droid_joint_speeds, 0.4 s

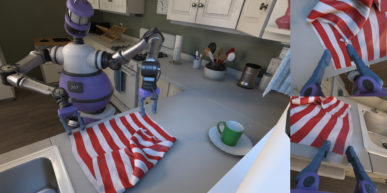R joints 85 -1 -100 83 28 -40 -109, 550 210 934, 60 65 -47, 73 -68 0, 45. L joints -18 129 1 89 126 -69 36, 460 544 1032, 8 6 -99, 57 -82 0, 44. Torso joints 189. Camera 1100 587 1471, -87 -9 -49, -14 99 7

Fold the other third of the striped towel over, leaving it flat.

[0.00, 0.00, 0.00, 0.00, 0.00, 0.00, 0.00, 0.55, -0.12, -0.06, 0.13, -0.03, -0.05, -0.02, -0.35, 0.56, 0.000]
